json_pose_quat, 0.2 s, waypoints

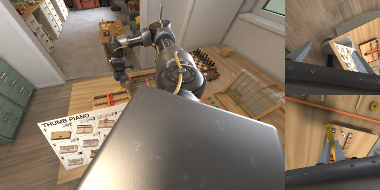R 425 -500 903, 0 0 -100, -91 41 0, 13. L 624 108 1249, 0 0 -100, 0 -100 0, 110. Head -66 52. Camera 81 -69 1472, 25 -56 -79, -91 -41 0
{"right": {"position": [0.425, -0.500, 0.903], "rotation": [0.000, -0.543, 0.840, -0.002], "gripper": 0.013}, "left": {"position": [0.624, 0.108, 1.249], "rotation": [0.000, -1.000, 0.000, 0.000], "gripper": 0.110}, "head": [-1.153, 0.906]}

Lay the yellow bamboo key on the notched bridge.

{"right": {"position": [0.430, -0.487, 0.902], "rotation": [0.000, -0.607, 0.795, -0.002], "gripper": 0.000}, "head": [-1.151, 0.906]}
